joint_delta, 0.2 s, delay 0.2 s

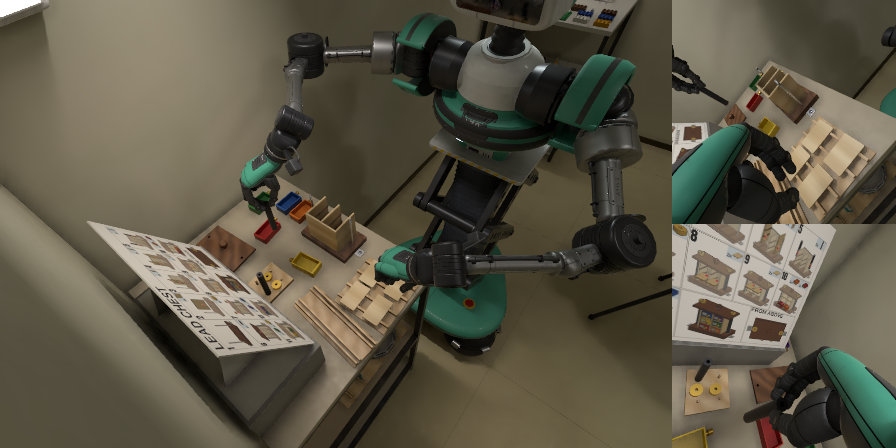R joints 103 53 -90 100 -123 89 -99, 579 -270 1035, 1 -1 -100, 81 -58 1, 7, tips 15 35 124, 24 57 125, 6 56 125, -10 43 56, -22 42 51. L joints 71 35 -56 84 96 -83 -61, 520 79 964, 9 -2 -100, 21 98 0, 13, tips 15 -33 124, 24 -61 125, 7 -61 125, -10 -40 66, -21 -39 60. Torso joints 260. Base. Camera 862 297 1672, -41 -48 -78, -67 74 -9

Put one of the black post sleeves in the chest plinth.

R509605521628536470415493t500511497i499496498m500494497r500500500l501499501 Lt500500500i501499500m500500500r500500500l500500500 B500500500
